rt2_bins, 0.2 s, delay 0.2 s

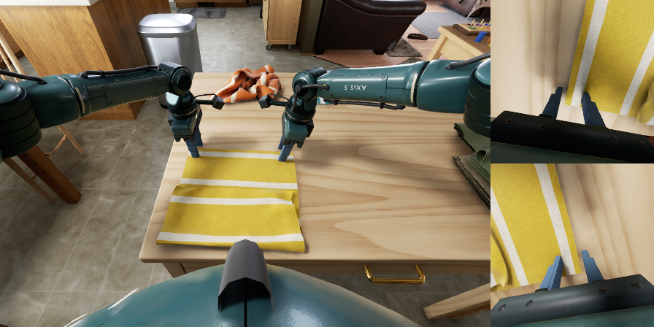R 571 -104 818, 2 17 -99, 100 -9 0, 36. L 586 137 817, 0 -9 -100, -100 7 0, 36. Base. Head 0 48. Camera 108 0 1281, 67 0 -74, 0 -100 0

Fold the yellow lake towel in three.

0 128 129 127 129 128 128 171 128 128 127 128 129 127 171 128 128 128 128 128
